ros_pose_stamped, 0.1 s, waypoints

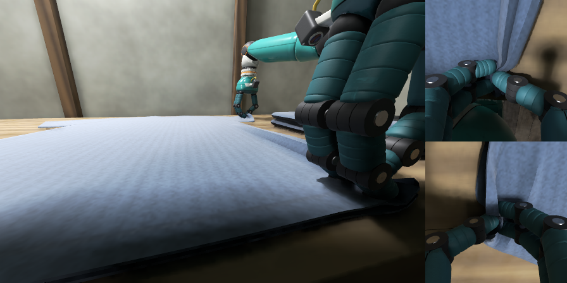R 661 -418 834, 2 3 -100, 23 97 4, 0, tips 0 -6 141, 12 6 143, -12 7 144. L 207 -177 835, 1 3 -100, -23 -97 -3, 0, tips 0 5 140, 12 -8 144, -12 -8 144. Base. Head -25 15. Camera 171 -39 881, 88 -41 -26, -42 -91 0
right_pose: {position: {x: 0.6611, y: -0.4181, z: 0.8344}, orientation: {x: 0.114, y: 0.993, z: 0.018, w: 0.006}}
right_gripper: {position: 0.0000}
right_thumb: {thumb_x: 0.0000, thumb_y: -0.0056, thumb_z: 0.1406}
right_index: {index_x: 0.0115, index_y: 0.0064, index_z: 0.1432}
right_middle: {middle_x: -0.0115, middle_y: 0.0071, middle_z: 0.1436}
left_pose: {position: {x: 0.2072, y: -0.1771, z: 0.8352}, orientation: {x: -0.993, y: 0.115, z: -0.002, w: 0.015}}
left_gripper: {position: 0.0000}
left_thumb: {thumb_x: 0.0000, thumb_y: 0.0048, thumb_z: 0.1400}
left_index: {index_x: 0.0115, index_y: -0.0078, index_z: 0.1435}
left_middle: {middle_x: -0.0115, middle_y: -0.0084, middle_z: 0.1438}
base: {forward: 0.0000, left: 0.0000, turn_left: 0.000}
head: {pan: -0.437, tilt: 0.260}

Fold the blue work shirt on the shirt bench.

right_pose: {position: {x: 0.6619, y: -0.4140, z: 0.8314}, orientation: {x: 0.113, y: 0.993, z: 0.018, w: 0.005}}
right_thumb: {thumb_x: 0.0000, thumb_y: 0.0144, thumb_z: 0.1286}
right_index: {index_x: 0.0115, index_y: -0.0106, index_z: 0.1352}
right_middle: {middle_x: -0.0115, middle_y: -0.0109, middle_z: 0.1346}
left_pose: {position: {x: 0.2080, y: -0.1730, z: 0.8332}, orientation: {x: -0.993, y: 0.116, z: 0.000, w: 0.016}}
left_thumb: {thumb_x: 0.0000, thumb_y: -0.0140, thumb_z: 0.1299}
left_index: {index_x: 0.0115, index_y: 0.0088, index_z: 0.1356}
left_middle: {middle_x: -0.0115, middle_y: 0.0094, middle_z: 0.1356}
base: {forward: 0.0003, left: 0.0001, turn_left: 0.000}
head: {pan: -0.433, tilt: 0.270}
